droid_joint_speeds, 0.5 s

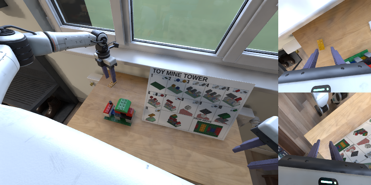R joints 116 69 -122 135 -89 78 104, 320 -271 176, 0 0 -100, 65 76 0, 40. L joints 84 49 -102 66 -86 74 2, 546 391 79, -1 -1 -100, -26 -97 1, 55. Torso joints 390. Base. Head 22 52. Camera 140 28 587, 57 23 -79, 38 -93 0

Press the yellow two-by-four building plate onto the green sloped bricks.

[0.00, 0.00, 0.00, 0.00, 0.00, 0.00, 0.00, 0.68, -0.12, -0.13, 0.01, -0.30, 0.04, -0.08, -0.03, 0.57, 0.000, 0.000, 0.000, 0.000, 0.00, 0.00]
